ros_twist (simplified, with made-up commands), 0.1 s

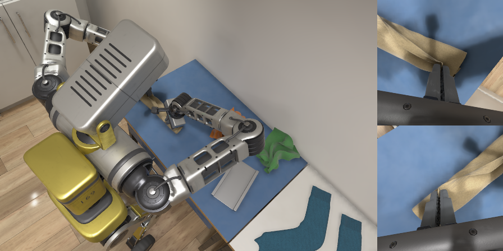R 363 28 851, 3 32 -95, 41 86 30, 4. L 406 196 849, -3 -31 -95, -8 95 -31, 2. Base. Camera -84 -361 1789, 45 28 -85, 67 -73 11

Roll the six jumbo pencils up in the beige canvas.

right_twist: {linear: {x: 0.001, y: -0.002, z: -0.005}, angular: {x: 0.03, y: -0.12, z: 0.36}}
right_gripper: {position: 0.006}
left_twist: {linear: {x: -0.004, y: 0.001, z: -0.006}, angular: {x: -0.06, y: -0.19, z: -0.60}}
left_gripper: {position: 0.000}
cmd_vel: {linear: {x: 0.000, y: 0.000}, angular: {z: 0.00}}
